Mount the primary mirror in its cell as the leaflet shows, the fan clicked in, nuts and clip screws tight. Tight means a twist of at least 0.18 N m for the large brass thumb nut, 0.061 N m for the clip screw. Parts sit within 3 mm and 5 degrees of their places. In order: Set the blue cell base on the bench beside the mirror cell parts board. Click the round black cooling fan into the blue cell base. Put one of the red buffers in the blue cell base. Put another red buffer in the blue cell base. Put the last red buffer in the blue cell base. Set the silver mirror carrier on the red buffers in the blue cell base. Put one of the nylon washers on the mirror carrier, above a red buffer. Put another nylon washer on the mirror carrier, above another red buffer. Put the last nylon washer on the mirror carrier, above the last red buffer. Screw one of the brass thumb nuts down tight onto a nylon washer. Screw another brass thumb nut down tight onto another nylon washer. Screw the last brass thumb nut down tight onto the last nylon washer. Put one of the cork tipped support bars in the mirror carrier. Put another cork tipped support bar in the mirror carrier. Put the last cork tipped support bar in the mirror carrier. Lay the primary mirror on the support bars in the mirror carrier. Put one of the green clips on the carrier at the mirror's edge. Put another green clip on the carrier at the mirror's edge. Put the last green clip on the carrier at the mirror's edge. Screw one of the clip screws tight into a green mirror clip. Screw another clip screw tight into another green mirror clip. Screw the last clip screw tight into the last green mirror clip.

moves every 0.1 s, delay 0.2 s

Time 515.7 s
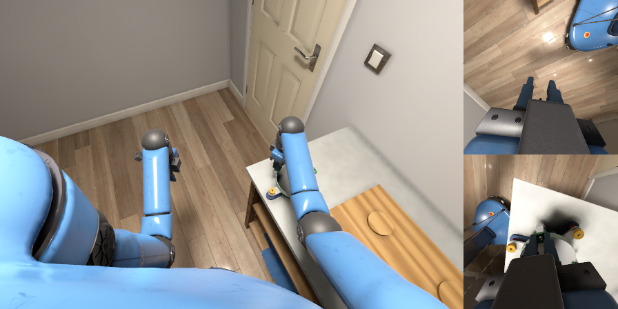C556 R545695363500600500545500589016e550638283 L442695352503600503479504402030e449656274

R500500499500444500500
R500501500501444500500
R500500500501444500500
R500500500500445500500
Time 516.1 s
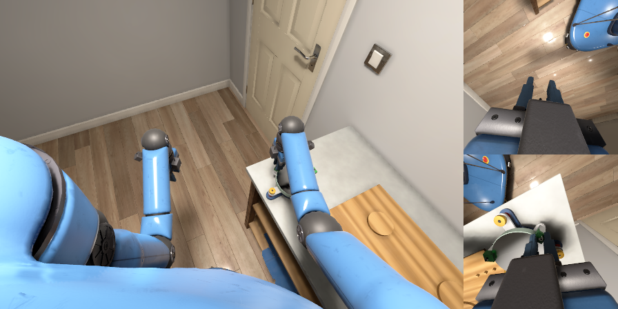C556 R545695363499600500461500592016e550638283 L442695352503600503479504402030e449656274

R500501500500449499484
R500501500500468500500
R500500499500489500500
hold
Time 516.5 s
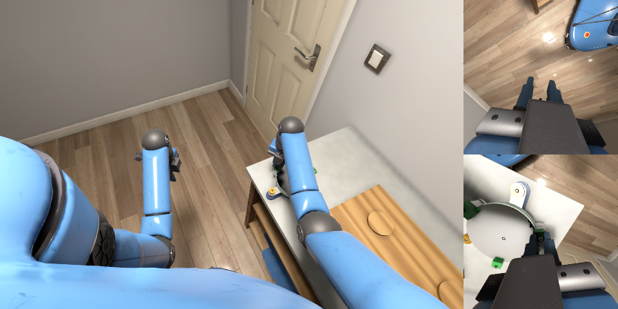C556 R545696363500600500413500548016e550637284 L442695352503600503479504402030e449656274

R500499500500504500500
R500499500500524500500
R500499500500545500500
R500499500500554500500
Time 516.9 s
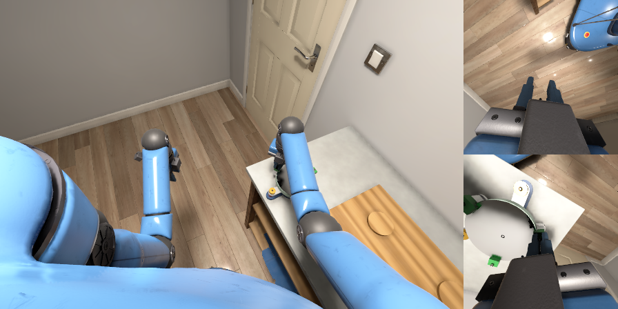C556 R545696363500600500419500558007e550637284 L442695352503600503479504402030e449656274

R500499500500555500500
R500499500500556500500
R500499500500556500500
R500499500500555500500
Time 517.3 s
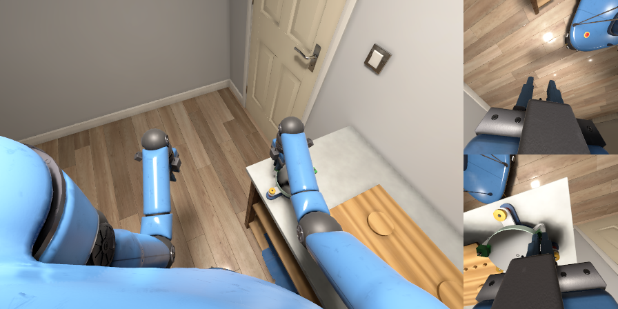C556 R545696363500600500478500598007e550638283 L442695352503600503479504402030e449656274

R500499500500555500500
R500499500500556500500
R500499500500556500500
R500499500500555500500
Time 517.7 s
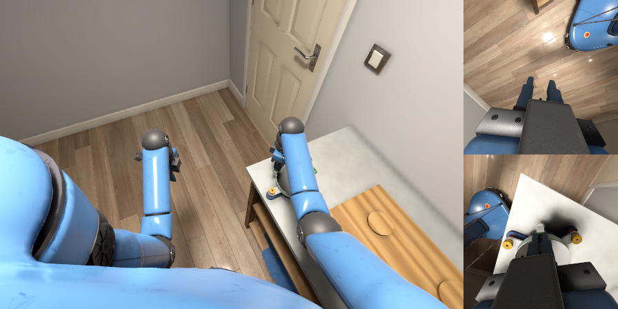C556 R545696363500600500559500581007e550638283 L442695352503600503479504402030e449656274

R500499500500556500500
R500499500500556500500
R500499500500555500500
R500499500500555500500
